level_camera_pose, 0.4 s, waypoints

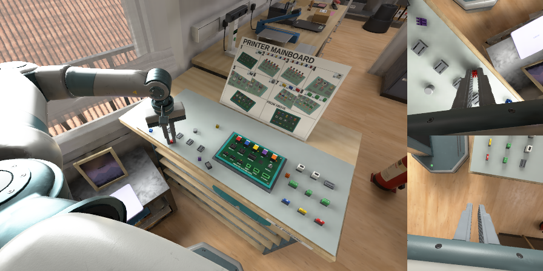R 433 339 32, 0 100 0, 58 0 81, 13. L -130 558 431, 0 100 0, -94 0 -33, 11. Base. Camera 1426, 0 78 63, 100 0 0
R608585258500600500558500581013 L468640358500600500406500467011 B500500500

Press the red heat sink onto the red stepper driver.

L469635358499600500405499469000
